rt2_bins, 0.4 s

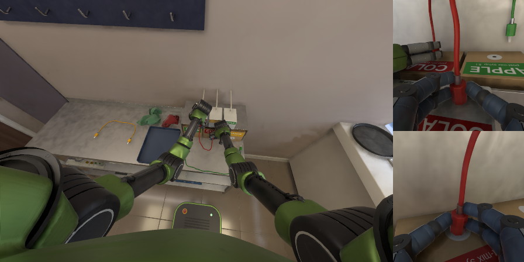R 650 -57 51, 15 42 -89, -20 90 39, 11, tips 0 -15 143, 12 13 146, -12 14 147. L 649 48 201, 16 -23 -96, 17 96 -20, 11, tips 0 16 144, 12 -12 146, -12 -14 147. Base. Camera 107 9 949, 55 7 -83, 12 -99 0

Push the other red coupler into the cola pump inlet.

0 128 127 129 128 128 128 245 128 107 138 128 148 136 128 148 135 128 129 129 128 128 128 255 128 145 137 128 111 134 128 111 134 128 128 128
